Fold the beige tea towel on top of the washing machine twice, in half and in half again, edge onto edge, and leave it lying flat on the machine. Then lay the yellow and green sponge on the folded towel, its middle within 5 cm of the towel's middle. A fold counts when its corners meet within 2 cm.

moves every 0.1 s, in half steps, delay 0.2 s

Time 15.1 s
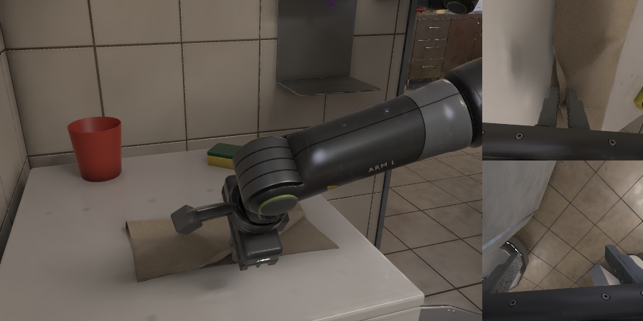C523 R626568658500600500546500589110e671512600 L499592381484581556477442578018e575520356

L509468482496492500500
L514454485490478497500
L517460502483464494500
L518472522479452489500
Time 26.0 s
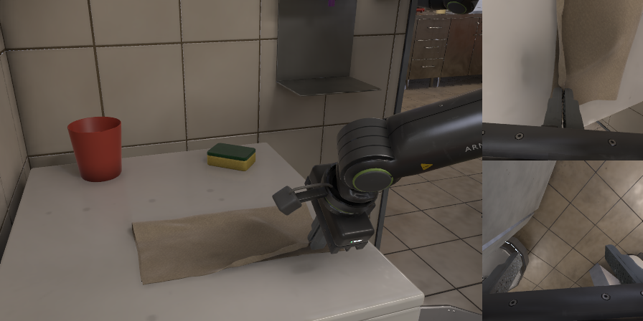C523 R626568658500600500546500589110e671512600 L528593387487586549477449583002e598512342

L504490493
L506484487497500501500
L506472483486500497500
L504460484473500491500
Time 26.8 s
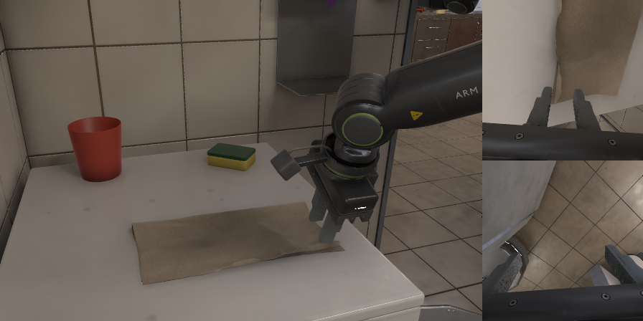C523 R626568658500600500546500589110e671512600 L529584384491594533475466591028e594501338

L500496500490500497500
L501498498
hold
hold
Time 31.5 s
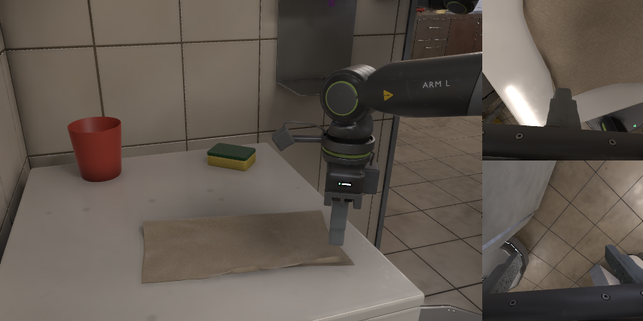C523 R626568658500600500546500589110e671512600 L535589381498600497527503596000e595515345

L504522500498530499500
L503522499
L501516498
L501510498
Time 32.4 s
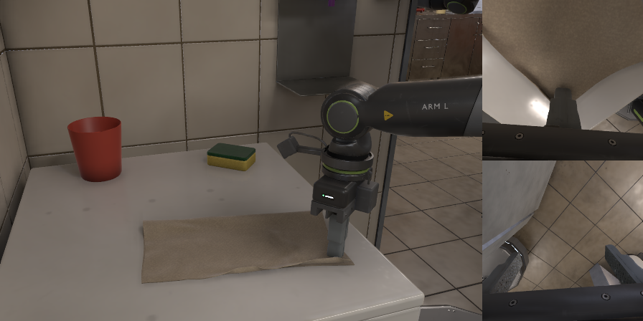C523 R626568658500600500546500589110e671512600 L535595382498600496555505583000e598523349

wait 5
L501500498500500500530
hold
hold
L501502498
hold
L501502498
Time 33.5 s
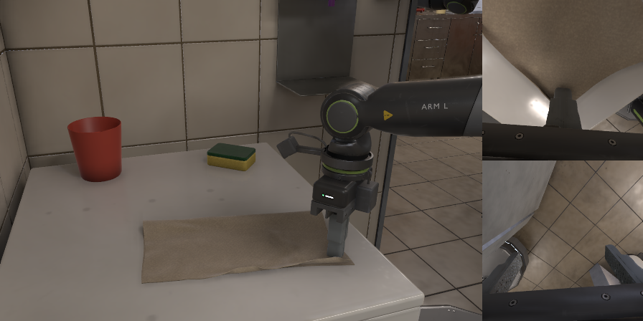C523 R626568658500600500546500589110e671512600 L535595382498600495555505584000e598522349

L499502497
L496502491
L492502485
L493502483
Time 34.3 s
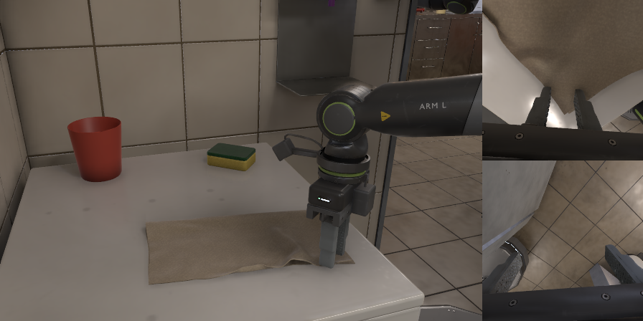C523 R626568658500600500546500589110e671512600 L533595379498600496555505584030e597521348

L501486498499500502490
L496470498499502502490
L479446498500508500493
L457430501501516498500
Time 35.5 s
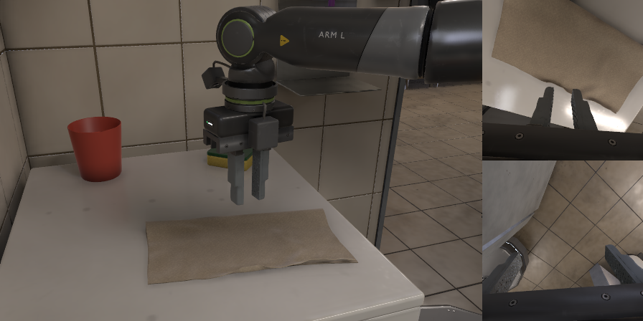C523 R625568658500600500546500589110e671512600 L499570381499600498589502546023e568512355

L408476505499530502500
L424484504499520502500
L448490501
L471496499497502501500
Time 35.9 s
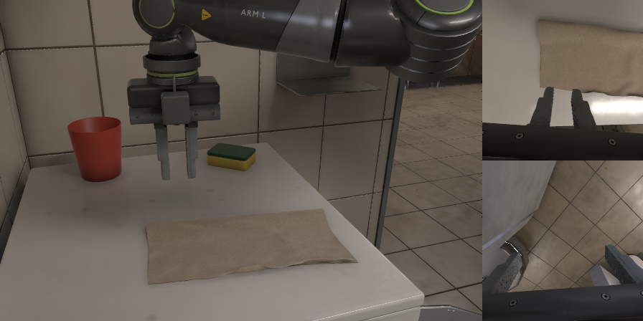C523 R626568658500600500546500589110e671512600 L476562382500600500599500516023e549512371

L490500497
L498500499
hold
hold
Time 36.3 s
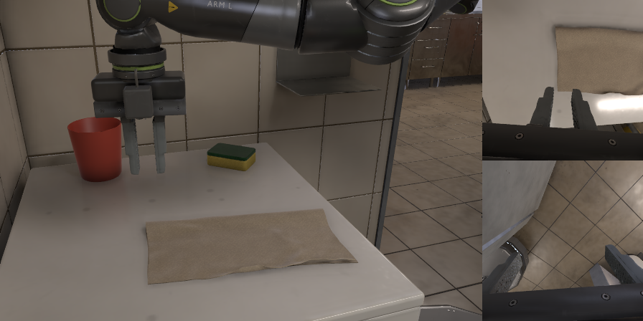C523 R626568658500600500546500589110e672512600 L468561382500600500599500512023e542509379

R501500498 L503500499
R501508498e493510501 L503508499e497508505
R503522499e493524501 L503520499e497522505
R503536499e493538501 L503536499e497536505
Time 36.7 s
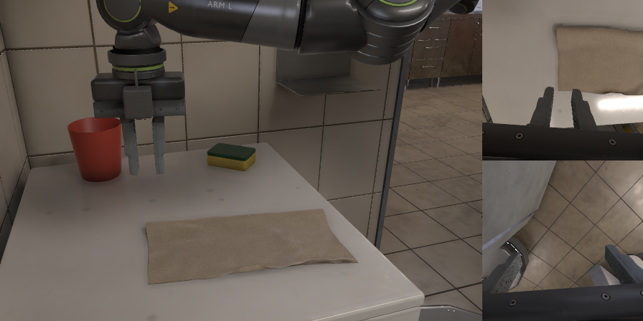C523 R626568658500600500546500589110e671512600 L468561382500600499599500512023e542509379

R501546498e492546498 L503546499e496544507
R501550498e490548497 L503552499e496546509
R503546499e492546498 L503546499e496542507
R503542499e494542499 L503540499e496540507
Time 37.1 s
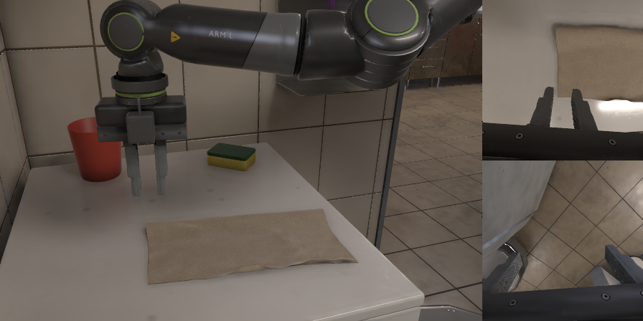C523 R626577658500600500546500589110e671520600 L468570382500600499599500512023e542517380

R504536497e493540501 L504536497e496538504
R502536496e493540501 L503536499e496538504
R501538498e493540501 L503538499e495538506
R501532498e495538502 L503532499e496536504
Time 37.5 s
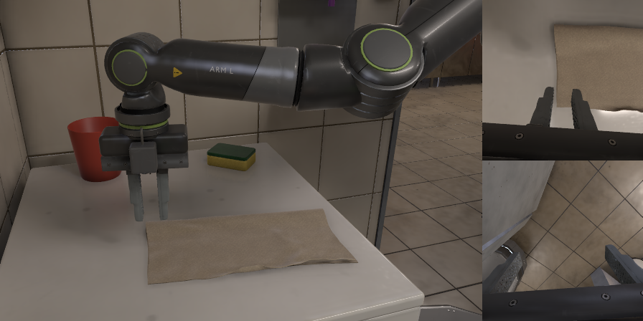C523 R626587658500600500546500589110e671529600 L468580382500600499599500512023e542526380

R503518499e496530503 L503518499e495528502
hold
hold
hold
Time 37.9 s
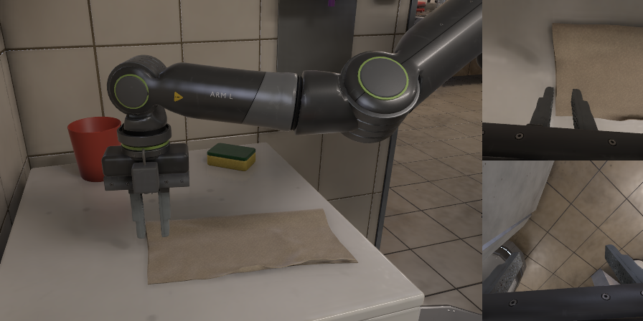C523 R626593658500600500546500589110e671537600 L468586382500600499599500512023e542534379

hold
hold
L502510501
L506520501
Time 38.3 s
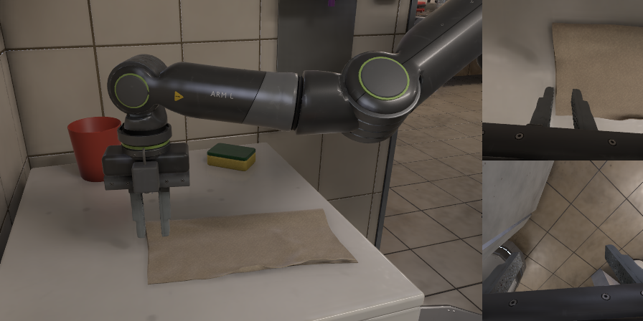C523 R626593658500600500546500589110e671537600 L468586382500600499599500512023e542534379

L508528502502498501500
L506532501502496501500
L504530500
L504524500
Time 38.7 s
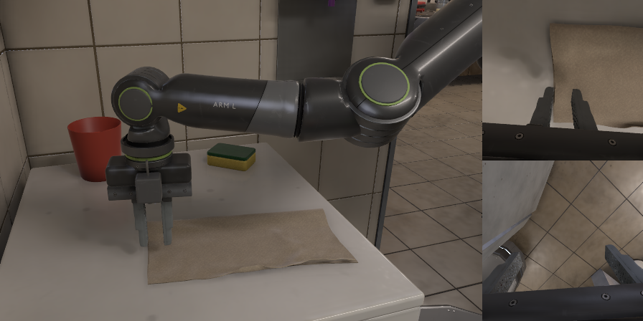C523 R626593658500600500546500589110e671537600 L469591383499600500599501513023e543536380

L503516499500500500500
L503508499
L503504499
hold
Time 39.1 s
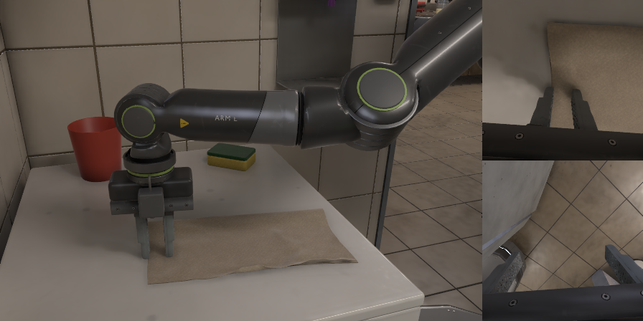C523 R626593658500600500546500589110e671537600 L469595383500600500599500514023e543538381

hold
L503498499
L504492497499500497500
L507492499
L511494501
L512502499
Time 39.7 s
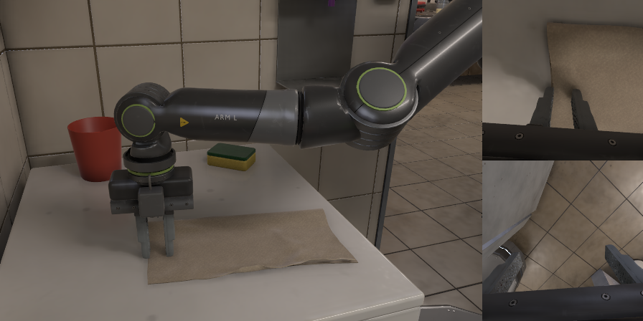C523 R626593658500600500546500589110e671537600 L469595383500600500599500514023e542537381

L505506498
L502508501
L500506500
hold
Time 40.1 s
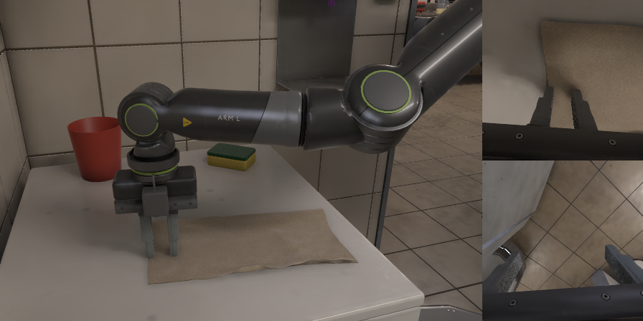C523 R626593658500600500546500589110e671537600 L471595383501600500599499514023e544538380

hold
R499498497
hold
L503506499502500501490
L503506499502500501490
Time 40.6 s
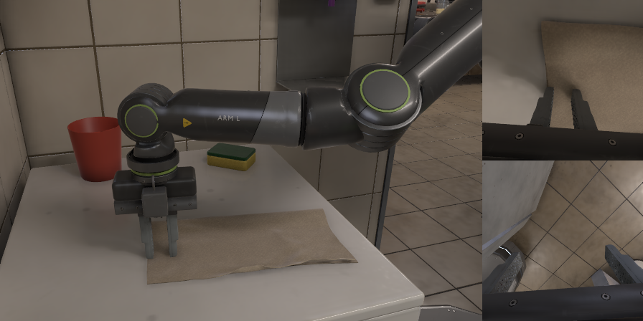C523 R626593658500600500546500589110e671537600 L470595383500600500599500514023e543538381

L503506499501500498490
hold
hold
L503506499500500500493
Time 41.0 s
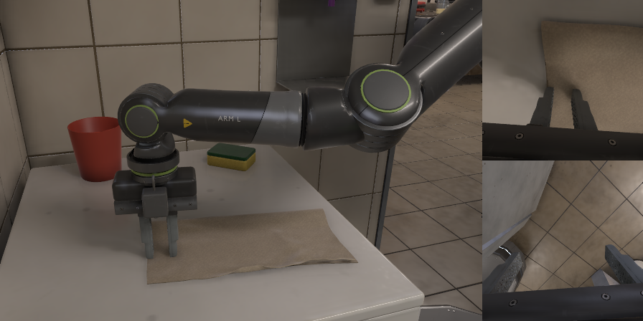C523 R626593658500600500546500589110e671537600 L470595383500600500599500514017e544538381

L504508500500500500493
L504506500501500498493
hold
hold
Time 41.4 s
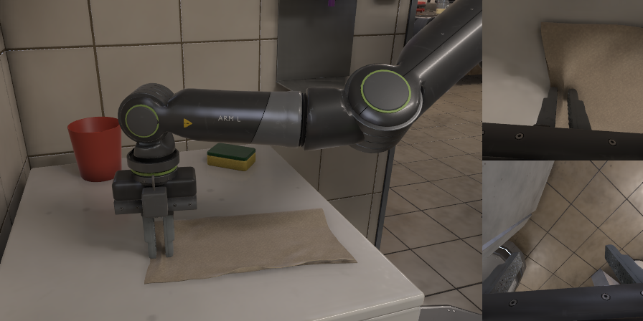C523 R626593658500600500546500589110e671537600 L470595383500600500599500514013e544538381

L505508498500500500495
hold
L504506497
hold
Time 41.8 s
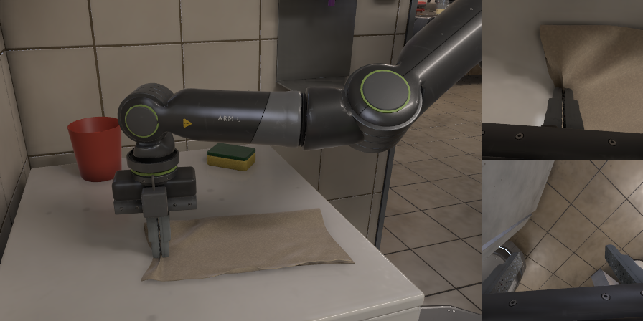C523 R626593658500600500546500589110e671537600 L470595383500600500599500514002e544538381

hold
L505500498499498497500
L509494500501498494500
L513482500502500492500
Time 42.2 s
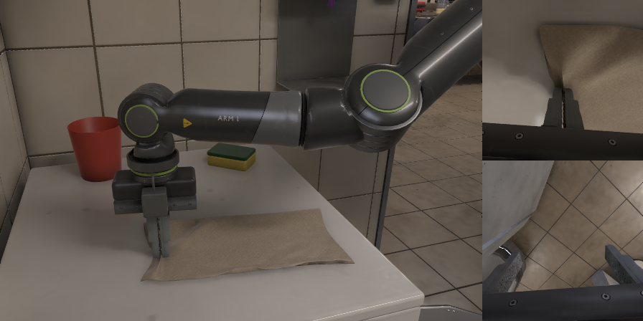C523 R626593658500600500546500589110e671537600 L470595383500600500599500514002e544538381

L520470501503500490500
L526468502501500489500
L530474502501500489500
L523482503503500490500
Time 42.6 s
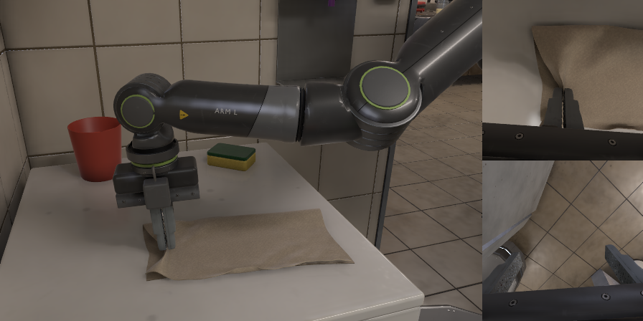C523 R626593658500600500546500589110e671537600 L473591383507600501599493515002e543537380

L515488501
L509494500
L505498498501500498500
hold
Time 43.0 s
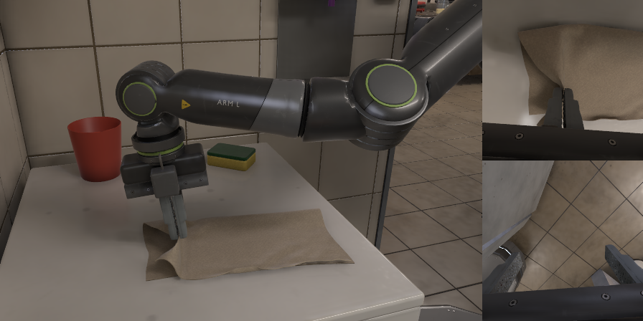C523 R626593658500600500546500589110e671537600 L477588384512599502598488514002e544536378

hold
L497502501498500504500
L493504501499500506500
L487510500497500510500
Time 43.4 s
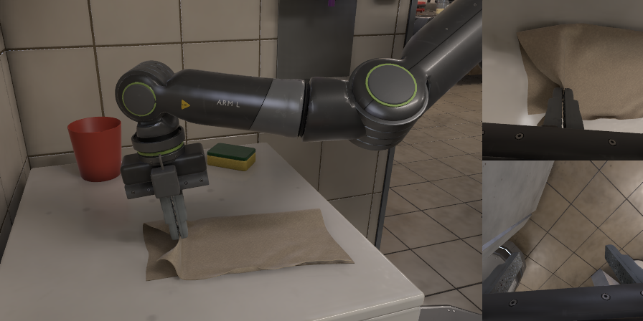C523 R626593658500600500546500589110e671537600 L477588384512599502598487514002e544536378

L482514500498500513500
L482518500498500513500
L487520500498500513500
L497522501498500513500
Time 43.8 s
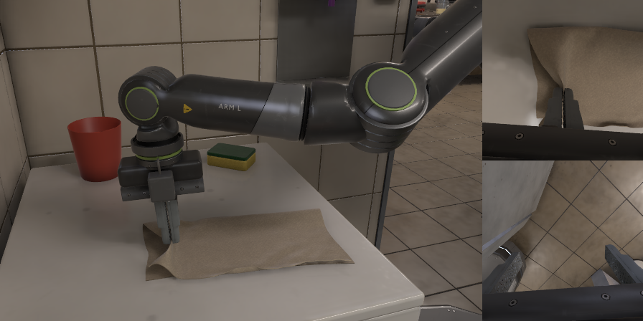C523 R626593658500600500546500589110e671537600 L474590384505600500599495514002e544537378

L506518501499500511500
L511512501499500506500
L509506500500500504500
hold
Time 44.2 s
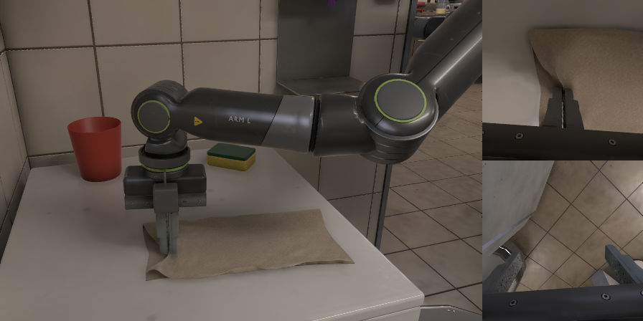C523 R626593658500600500546500589110e671537600 L473595384497600499599503514002e548540377

hold
hold
hold
L498502499500500500535
L492500498
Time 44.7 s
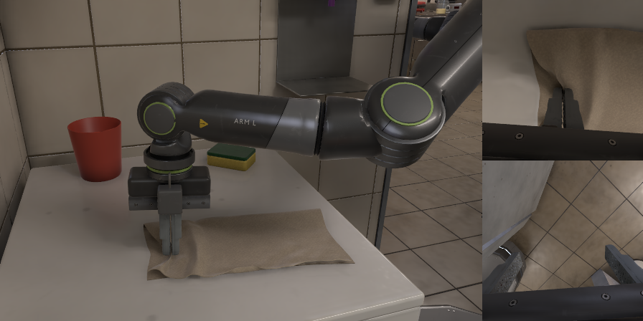C523 R626593658500600500546500589110e671537600 L474595385495600499599505514002e549541375

L486500497
L482500495
L487500496
L493502496500500500500
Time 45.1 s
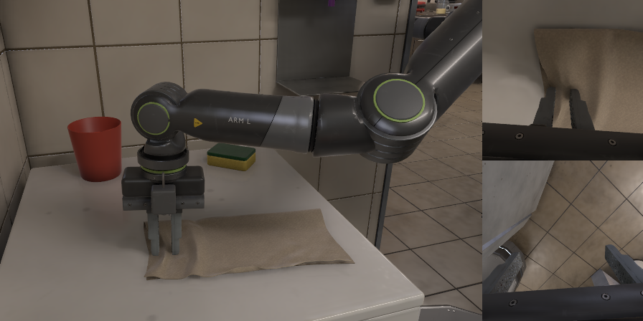C523 R626593658500600500546500589110e671537600 L472595384495600499599505514018e547541377

L497502496500500496500
L501504498501500489500
L501504498502500487500
L502504501503500490500
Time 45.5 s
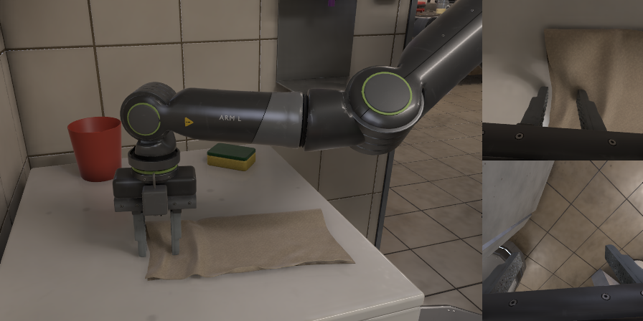C523 R626593658500600500546500589110e671537600 L469595384499600499599502514037e544539380

L502504501501500494500
hold
L503504499
hold
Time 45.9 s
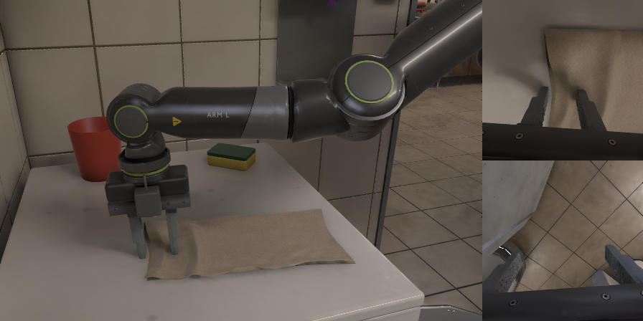C523 R626593658500600500546500589110e671537600 L469596384505600500599495514037e540536385

L503504499500500500497
L507504499
L511504501
L513504500
L515502501502502496497
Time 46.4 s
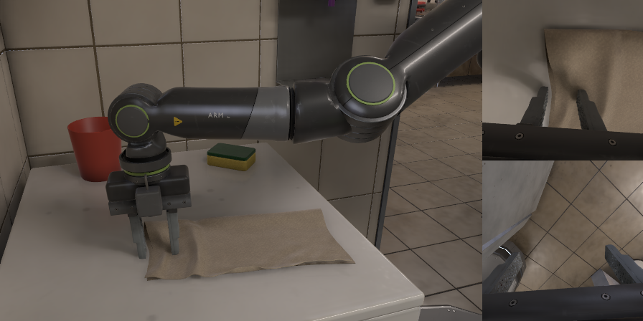C523 R626593658500600500546500589110e671537600 L469596384504600500599496515037e540536385

L513502500
L510502498500500496497
hold
L507504499501500498497
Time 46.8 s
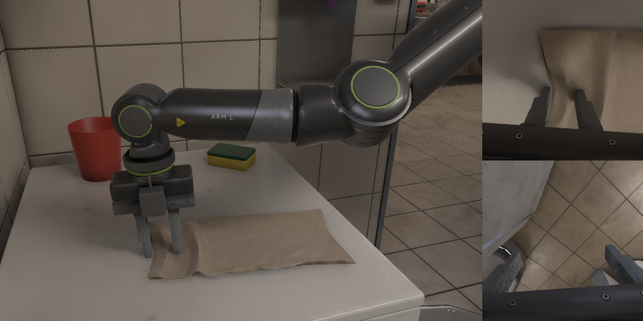C523 R626593658500600500546500589110e671537600 L471596384505600501599495514029e541537383

hold
L505502498501500498497
hold
L505502498500500500497
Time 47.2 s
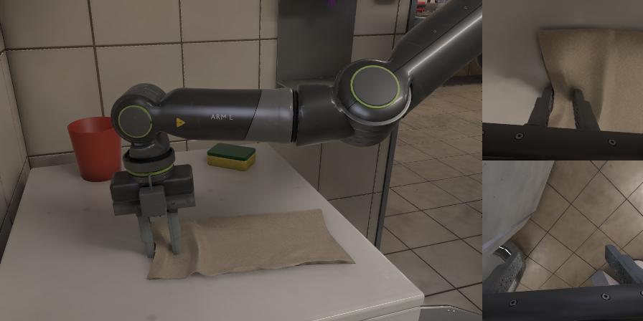C523 R626593658500600500546500589110e671537600 L471596384506600501599494514024e541537383

hold
L504502500500500500497
hold
L503502499
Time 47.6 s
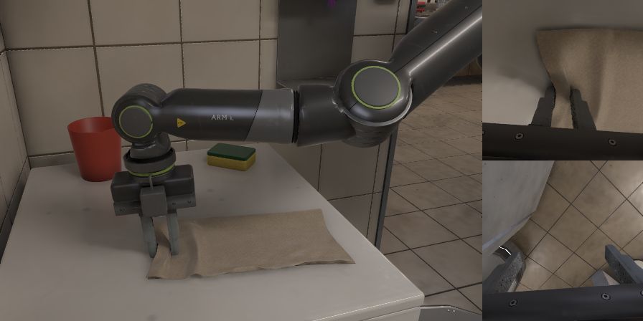C523 R626593658500600500546500589110e671537600 L471596384506600501599494514018e542537383

L503502499500500500497
L507502499
L509502500499500502497
L509502500
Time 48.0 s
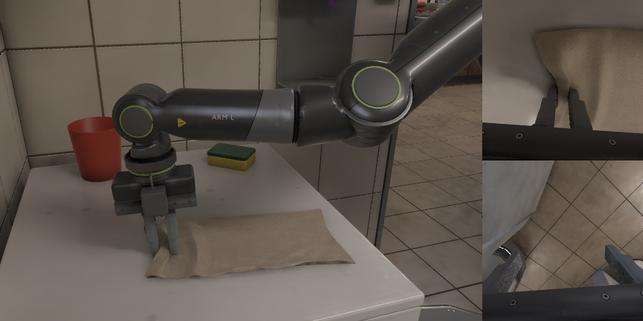C523 R626593658500600500546500589110e671537600 L472596384506600501599494514015e542537383

L507502499501500503497
L507502499
L505502498499498502497
hold
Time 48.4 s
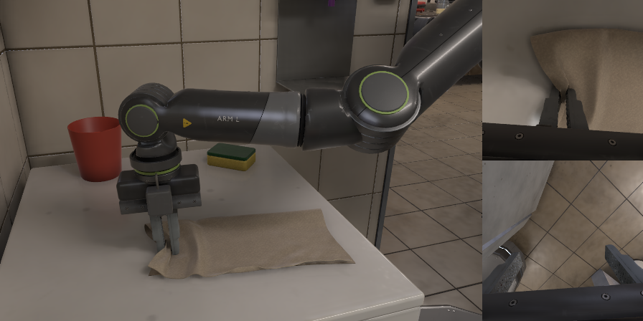C523 R626593658500600500546500589110e671537600 L473596385505600500599495514009e544539381

hold
hold
hold
hold
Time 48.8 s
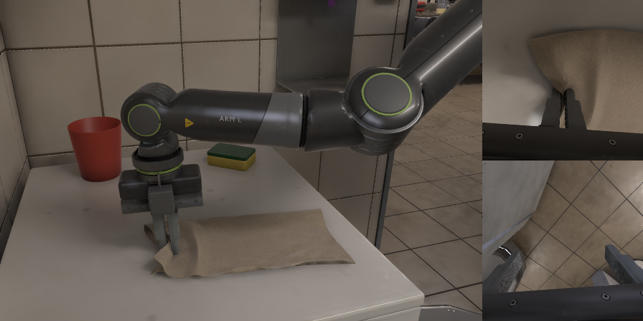C523 R626593658500600500546500589110e671537600 L473595385504600500599496514006e544539381

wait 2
L503502499501502503500
L502494501500506504500
L504482502500512509500
L508462502499524515500
L515448496501536521500
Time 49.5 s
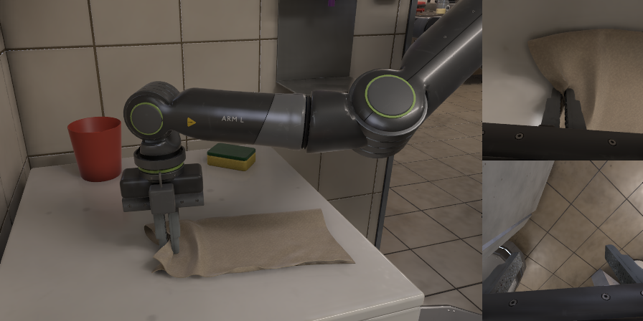C523 R626593658500600500546500589110e671537600 L473595385502600500599498511006e545540379

L530458481503548521500
L547474465504554520500
L566480466504542513500
L579476477504524509500
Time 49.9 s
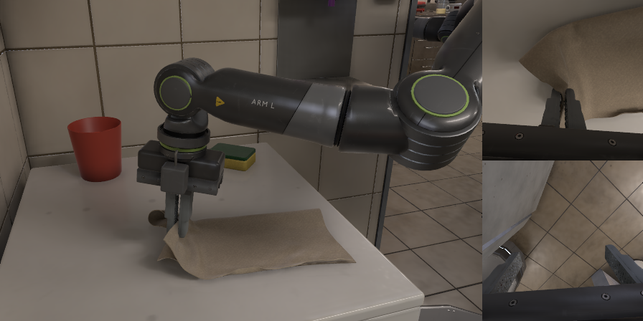C523 R626593658500600500546500589110e671537600 L478586383487599502597513481006e554537366

L580464502504504506500
L576454527503486504500
L573454541502474501500
L574464544502470501500
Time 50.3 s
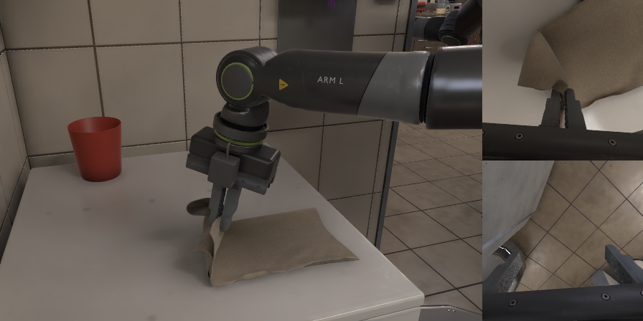C523 R626593658500600500546500589110e671537600 L494580380480598505593521469006e570522346

L578490537503468504500
L577516525502464505500
L564536510501466507500
L548548497501474507500
